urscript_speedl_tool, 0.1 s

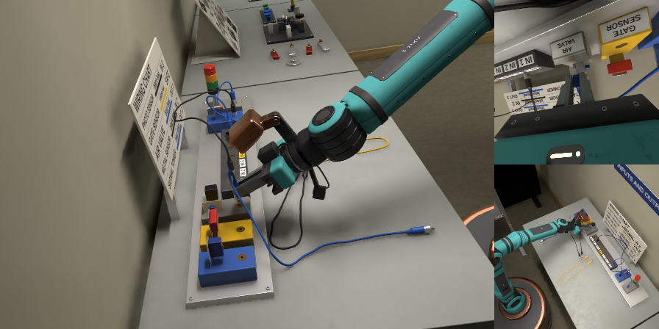R -87 543 843, -86 50 12, -14 0 -99, 12. Camera 627, -7 50 86, 99 14 0

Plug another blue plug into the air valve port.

speedl(in_tool([0.018, 0.000, 0.011, 0.00, 0.00, 0.00]), a=5)
rq_move(255)
